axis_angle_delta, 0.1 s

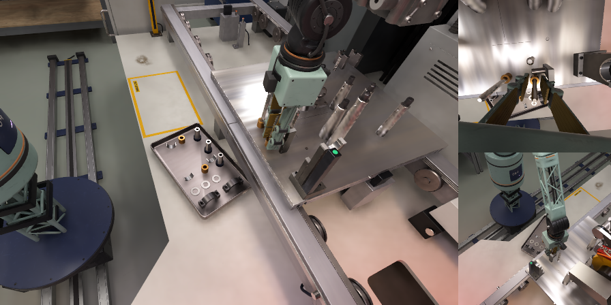R 803 -273 239, 0 0 -100, -26 -97 0, 34. Base. Camera 473 -614 727, 31 53 -79, 91 -39 9

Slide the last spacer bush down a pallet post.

position: -1.4 0.4 0.6
